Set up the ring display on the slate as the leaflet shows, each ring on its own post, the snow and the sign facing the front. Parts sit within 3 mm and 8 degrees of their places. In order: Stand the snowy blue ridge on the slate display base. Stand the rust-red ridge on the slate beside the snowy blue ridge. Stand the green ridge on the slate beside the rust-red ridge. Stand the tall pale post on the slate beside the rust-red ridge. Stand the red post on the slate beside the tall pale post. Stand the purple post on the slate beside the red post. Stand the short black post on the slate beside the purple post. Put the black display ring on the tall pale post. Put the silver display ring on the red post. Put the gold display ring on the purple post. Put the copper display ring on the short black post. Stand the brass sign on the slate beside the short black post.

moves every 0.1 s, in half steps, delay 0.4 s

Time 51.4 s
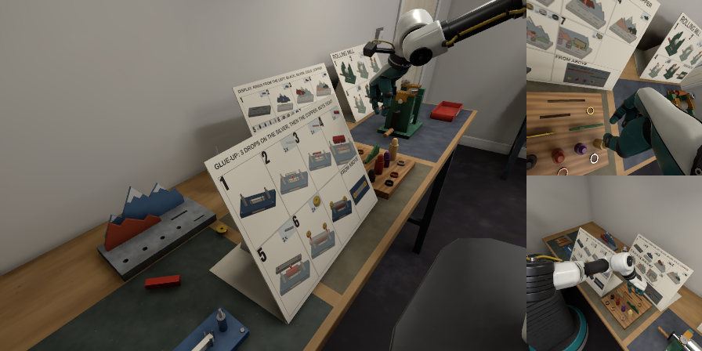C531 R581573454508598484476517596008t515530624i515563625m506543575r490540566l479539560e643492387

R507536507509468508500
R507536506513470509500
R507532506513474509500
R505528503511478506500
R504524501507484504500
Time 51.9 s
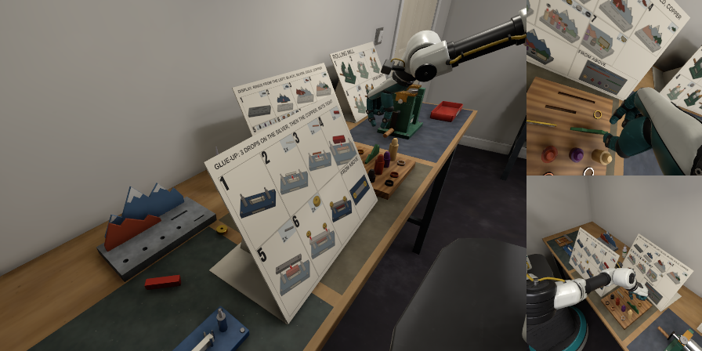C531 R583584456505599490445511583008t515530624i515563625m506543575r490540566l479539560e650507388

R502520498505490503500
R502510498
R500502498502498500500
hold
hold
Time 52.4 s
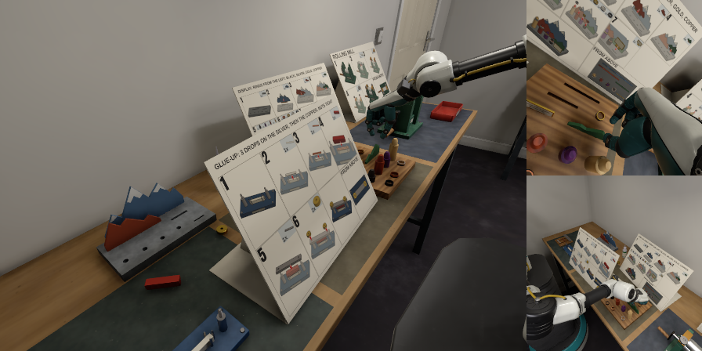C531 R584592458501600499430501571008t515530624i515563625m506543575r490540566l479539560e654515387

hold
R499512496
R499526496
R499530496
R498524498
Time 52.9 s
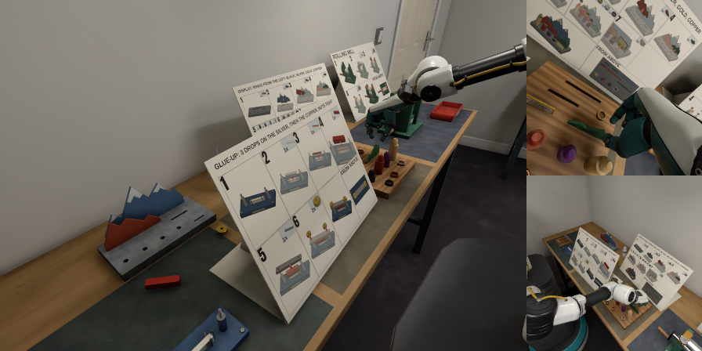C531 R584594459500600500428500569008t515530624i515563625m506543575r490540566l479539560e654516387

R499520496
R499514496
R499506496
hold
hold
